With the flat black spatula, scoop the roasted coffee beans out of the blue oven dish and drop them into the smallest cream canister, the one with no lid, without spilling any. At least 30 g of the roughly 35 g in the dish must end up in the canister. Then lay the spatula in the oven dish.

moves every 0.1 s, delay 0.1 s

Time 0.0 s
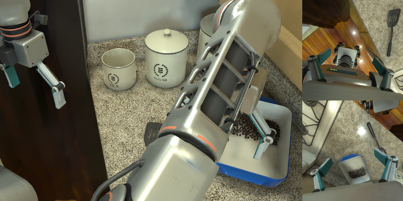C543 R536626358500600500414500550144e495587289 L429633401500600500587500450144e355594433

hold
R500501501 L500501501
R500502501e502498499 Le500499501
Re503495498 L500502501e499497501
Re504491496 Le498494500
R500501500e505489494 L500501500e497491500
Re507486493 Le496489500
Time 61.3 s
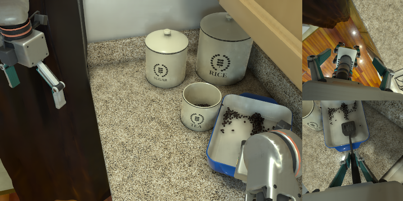C543 R561664360516589543594500465018e524631256 L429633401500600500587500450144e351578431

R505512516503500499500
R507508520504500499500
R509507522503500499500
R509506523503500499500
R509506524502500499500
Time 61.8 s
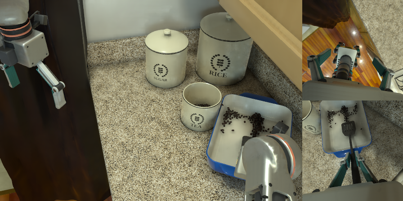C543 R564669368518586548594500466018e526632259 L429633401500600500587500450144e351578431

R509505524
R509504525501500499500
R509505525502500499500
R509506524503500499500
R508505524503500499500
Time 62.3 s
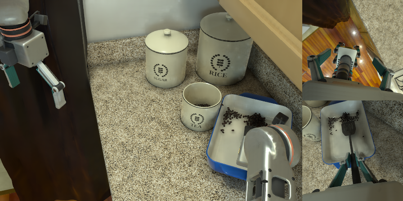C543 R568671378519584550594500465018e528634266 L429633401500600500587500450144e351578431

R508504523e505501517
R508504524502500499500e505500518
R509504522e504499516
R508503519502500499500
R506502515
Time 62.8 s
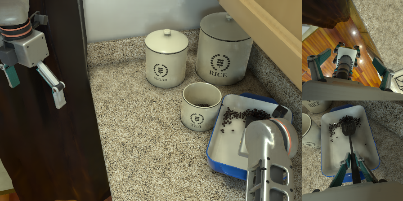C543 R571673387520582553594500465018e531634274 L429634401500600500587500450144e351579431

R504501511
R503500508
hold
hold
hold
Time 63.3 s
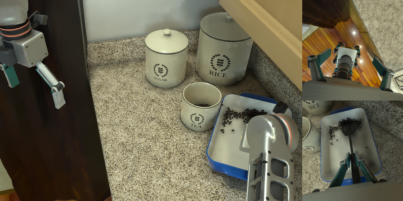C543 R573673391520582553594500466018e531634278 L429633401500600500587500450144e351579431

hold
hold
hold
R501501501
R500501500
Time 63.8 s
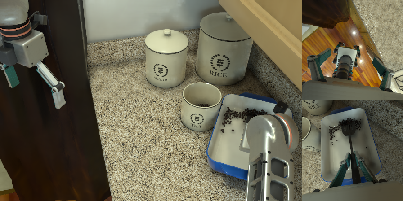C543 R573673391520582553594500466018e531634278 L429633401500600500587500450144e351579431

R500500498502500499500
R499499497
R499497497503500499500
R499496498504500499500
R500497499505500498500
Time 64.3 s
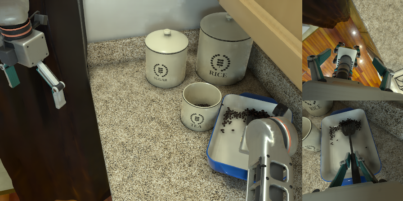C543 R572673390521581555594500466018e531635276 L429633401500600500587500450144e351579431

R501498499505500498500
R500498500506500498500
R500497500506500498500
R500496499506500498500
R499495499505500498500
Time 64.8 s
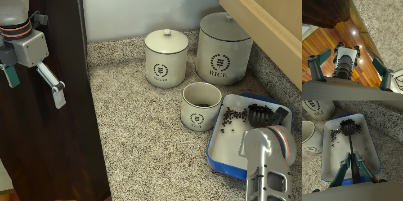C543 R573672390523575562594500465018e530635271 L429633401500600500587500450144e351579431

R497495495505500498500
R494494491504500498500
R493492488504500499500
R492489486
R489484485502500500500
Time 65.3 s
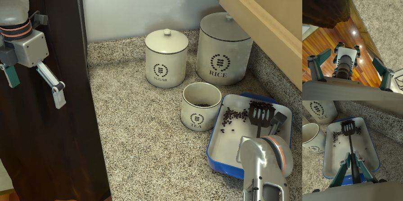C543 R571669387525571566594499465018e528635265 L429633401500600500587500450144e351579431

R483480486501502500500
R469477493500507500500
R455477503500512500500
R444479513500516500500
R441481519500519500500
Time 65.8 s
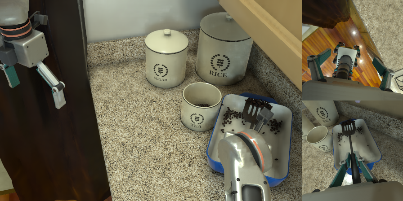C543 R559661384531570564590500457018e526633260 L429633401500600500587500450144e351579431

R439484521499520501500
R440484521499521501500e516492560
R444485519499518500500e513487561
R448488516499513500500
R451493515499507500500
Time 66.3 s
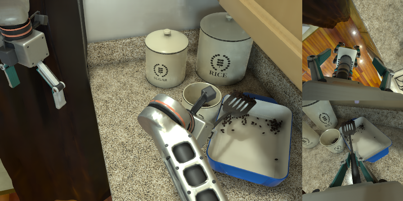C543 R534654392547571553574500433018e531631278 L429633401500600500587500450144e351579431

R452497516
R453499518500501500500
R453500519
R455499518
R460498517498500502500
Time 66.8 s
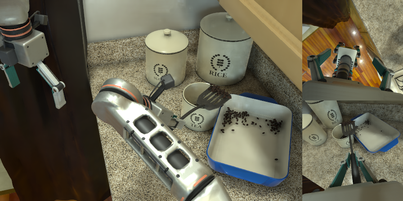C543 R512653399550571550571500430018e532624303 L429633401500600500587500450144e351579431

R475488514493500506500
R492478512488500512500
R505468511485500516500
R511465511484500518500
R514464513483499517500
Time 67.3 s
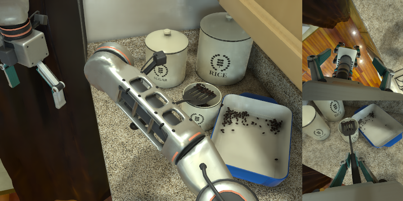C543 R508644405537586537571500430018e528614314 L429633401500600500587500450144e351578431

R515466515483500516500
R517467517483500516500
R517469518484500516500
R515473517487500514500
R512479514491500510500
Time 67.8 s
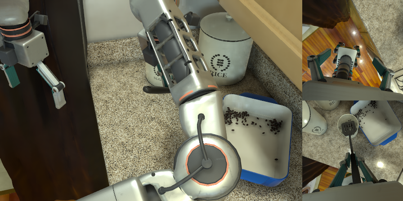C543 R514632411515598515572500430018e522604324 L429633401500600500587500450144e351579431

R508487508495500505500
hold
hold
R501500500500501500500
R500500500
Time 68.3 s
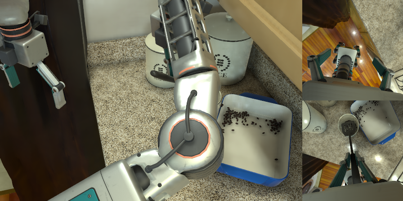C543 R517628414508599509572500430018e517599332 L429633401500600500587500450144e351579431

R499500499
R496502496502500498500
R491505491506500494500
R484511484511500489500
R479515478515499485500
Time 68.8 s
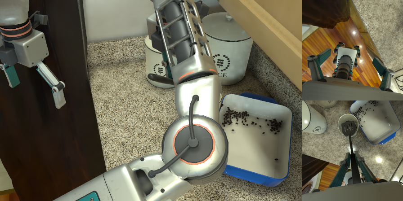C543 R514629411514598514571500430018e520601327 L429633401500600500587500450144e351579431

R483518473516496485500
R492518470516491486500
R511514469512484491500
R529509470507477495500
R544504473503472498500
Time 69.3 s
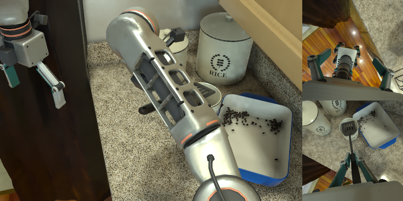C543 R512636401528589536579500439018e528611311 L429633401500600500587500450144e351579431

R550502477501470499500
R551501482500471500500
R548500486499473500500
R539499492499479499500
R528499496499485499500
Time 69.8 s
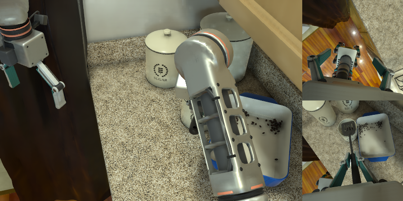C543 R534636392509589545598501480018e532626293 L429633401500600500587500450144e351579431

R515499499500491499500
hold
hold
hold
hold
hold
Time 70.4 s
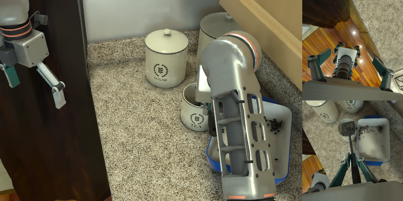C543 R538636392506589546599500487018e533627293 L429633401500600500587500450144e351579431

R502500495500502500500
R504500488500504500500
R508501474500507500500
R512504463501510500500
R514511456502513500500
R515520456503513500500
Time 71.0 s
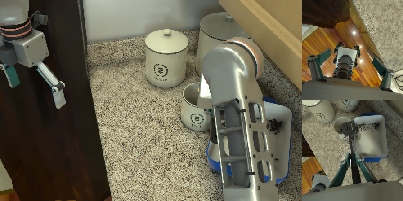C543 R540637385509588546598500480018e532627286 L429633401500600500587500450144e351579431

R513536462503511499500
R510548471504508499500
R506554481502505499500
R504551488500502500500
R501543495
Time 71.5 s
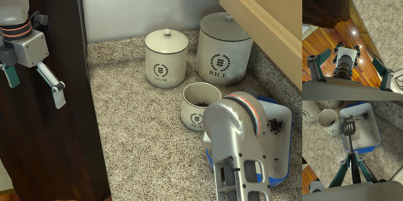C543 R545652370518586548594500466018e527632263 L429633401500600500587500450144e351579431

R499535499498500501500
R498527501
R499521503
R503515510501500500500
R505510517502500499500
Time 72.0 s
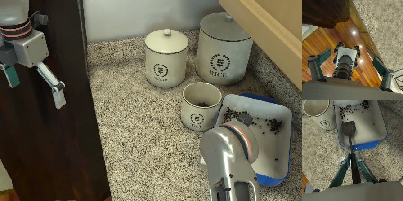C543 R545667369517587546594500465018e526633258 L429633401500600500587500450144e351579431

R508506522
R508505524502500499500
R509504524
R509504523501500500500e507502520
R509505523501500499500
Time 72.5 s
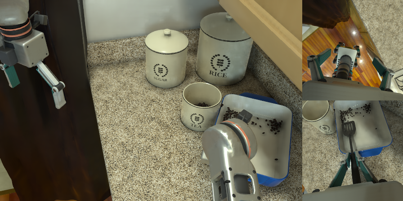C543 R548670379518585549594500465018e529635266 L429633401500600500587500450144e351579431

R509506523502500499500
R509506523503500499500
R509506522503500499500
R509505522
R509504522502500499500
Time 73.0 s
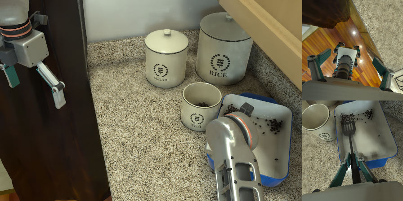C543 R552672388519583552594500465018e530637273 L429633401500600500587500450144e351579431

R511503518
R513503513501500499500
R515503508501500500500
R515502506
R512501504
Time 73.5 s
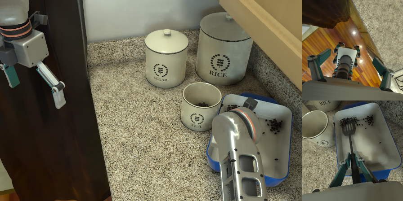C543 R557674395520582554594500466018e531638278 L429633401500600500587500450144e351579431

R507500504500501500500
R503500503
hold
hold
hold
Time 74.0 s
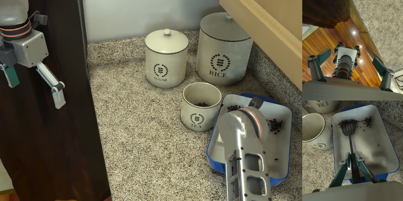C543 R560674396520582554594500465018e532639280 L429633401500600500587500450144e351579431

hold
hold
R500501501
R500500500
R499500498501500499500
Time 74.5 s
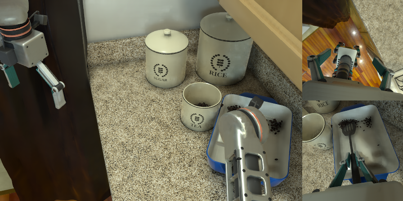C543 R560674396520582554594500465018e532639279 L429633401500600500587500450144e351579431

R499498497502500499500
R499497497503500499500
R500496498504500498500
R500496499505500498500
R500496501505500498500
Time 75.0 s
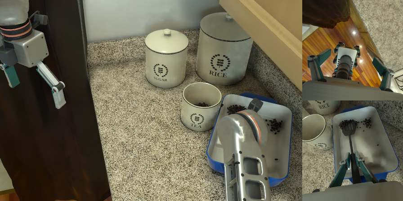C543 R559673395522579557594500465018e531638276 L429633401500600500587500450144e351579431

R500496501506500498500
R500496500506500498500
R499496499506500498500
R499496498505500498500
R498495494505500498500
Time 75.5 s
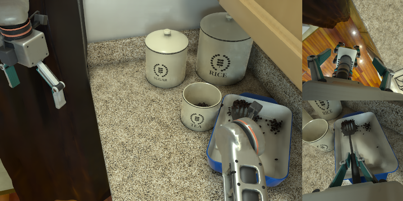C543 R559672395524575562594500465018e530638272 L429633401500600500587500450144e351579431

R497493489504500499500
R497491485504500499500
R498488483
R497483483
R494477486500501500500
